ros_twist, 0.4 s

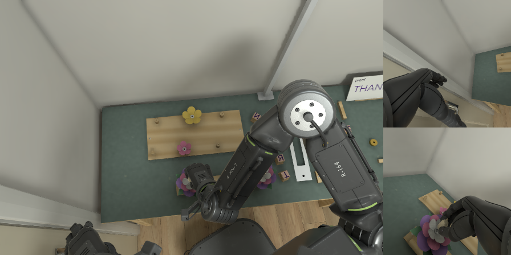R 393 36 138, 12 9 -99, 97 -24 10, 7, tips 13 29 104, 20 50 105, 5 47 105, -8 36 47, -18 35 43. L 328 269 388, 0 0 -100, -94 -34 0, 81, tips 13 10 103, 18 -89 104, 3 -90 105, -11 -90 102, -24 -88 86. Base. Camera 246 120 979, 32 -19 -93, -51 -86 0

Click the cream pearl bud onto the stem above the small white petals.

right_twist: {linear: {x: -0.003, y: 0.000, z: -0.018}, angular: {x: 0.00, y: 0.02, z: 0.00}}
right_gripper: {position: 0.000}
right_thumb: {thumb_x: 0.000, thumb_y: 0.000, thumb_z: 0.000}
right_index: {index_x: 0.000, index_y: 0.000, index_z: 0.000}
right_middle: {middle_x: 0.000, middle_y: 0.000, middle_z: 0.000}
right_ring: {ring_x: 0.000, ring_y: 0.000, ring_z: 0.000}
right_little: {little_x: 0.000, little_y: 0.000, little_z: 0.000}
left_twist: {linear: {x: 0.000, y: 0.000, z: 0.000}, angular: {x: 0.00, y: 0.00, z: 0.00}}
left_gripper: {position: 0.081}
left_thumb: {thumb_x: 0.000, thumb_y: 0.000, thumb_z: 0.000}
left_index: {index_x: 0.000, index_y: 0.000, index_z: 0.000}
left_middle: {middle_x: 0.000, middle_y: 0.000, middle_z: 0.000}
left_ring: {ring_x: 0.000, ring_y: 0.000, ring_z: 0.000}
left_little: {little_x: 0.000, little_y: 0.000, little_z: 0.000}
cmd_vel: {linear: {x: 0.000, y: 0.000}, angular: {z: 0.000}}
